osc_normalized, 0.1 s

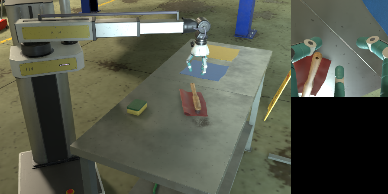R 237 811 91, 0 0 -100, 48 88 0, 65, tips 0 -41 147, 35 20 146, -35 20 146. Camera 1637 34 792, -83 28 -48, 32 95 0

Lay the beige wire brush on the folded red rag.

[-0.107, 0.053, 0.000, -0.002, -0.004, -0.015, 0.09, 0.000, 0.000, 0.000, 0.000, 0.000, 0.000, 0.000, 0.000, 0.000]
